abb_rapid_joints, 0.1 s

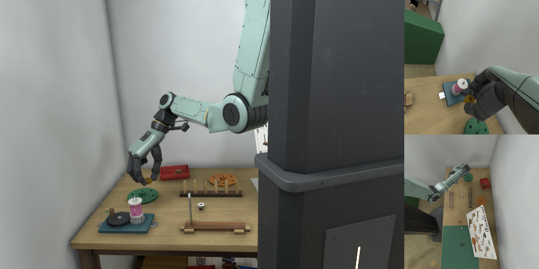R joints -23 9 83 37 -89 -86, 431 286 898, 1 0 -100, -34 94 0, 19, tips 20 38 148, 31 76 149, 8 76 149, -13 50 70. Torso joints 834. Base. Camera -502 328 1321, 93 -24 -29, -26 -96 -5
MoveAbsJ [-23.4,9.4,82.6,36.8,-89.1,-86.5], vmax, fine, tool0;
g_MoveTo 18.7;
Set_thumb [19.7,37.7,147.7];
Set_index [30.8,75.6,149.5];
Set_middle [7.8,75.5,149.5];
Set_ring [-13.3,50.2,69.5];
Set_torso [834.5];
Set_base [0.0,0.0,0.0];

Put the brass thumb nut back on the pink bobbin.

MoveAbsJ [-27.1,14.7,76.5,36.2,-98.3,-99.2], vmax, fine, tool0;
g_MoveTo 4.0;
Set_thumb [21.8,61.3,139.2];
Set_index [28.6,62.7,145.4];
Set_middle [7.5,62.6,144.3];
Set_ring [-13.3,50.5,68.5];
Set_base [-0.1,0.0,0.0];
